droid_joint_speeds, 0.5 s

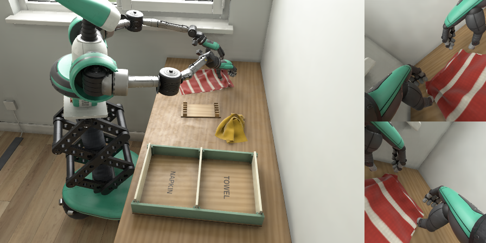R joints 89 7 -90 53 46 -42 48, 733 40 69, 24 7 -97, 93 27 25, 44, tips 15 17 125, 21 76 125, 4 76 125, -12 77 122, -28 79 109. L joints 93 38 -95 59 93 -32 -4, 738 213 70, 18 -8 -98, -90 40 -20, 44, tips 15 -18 124, 21 -76 125, 4 -76 125, -13 -77 121, -27 -79 109. Torso joints 212. Base. Camera 96 -1254 975, 22 72 -66, 96 -28 0

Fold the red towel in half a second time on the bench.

[0.05, 0.28, -0.02, 0.65, -0.08, -0.33, 0.28, 0.54, 0.000, 0.000, 0.000, 0.000, 0.000, 0.000, 0.000, 0.000, 0.000, 0.000, 0.000, 0.000, 0.000, 0.000, 0.000, 0.19, 0.34, -0.21, 0.61, -0.26, -0.02, 0.45, 0.55, 0.000, 0.000, 0.000, 0.000, 0.000, 0.000, 0.000, 0.000, 0.000, 0.000, 0.000, 0.000, 0.000, 0.000, 0.000, 0.001, 0.000, 0.000, 0.000]
